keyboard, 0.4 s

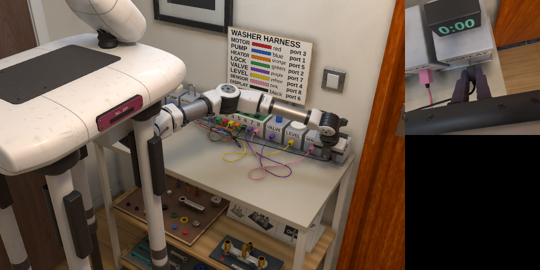R 484 918 1328, 28 88 39, 82 0 -57, 13. Base. Camera 965, -1 52 85, 100 1 0

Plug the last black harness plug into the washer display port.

> d5 r1 w7 x13
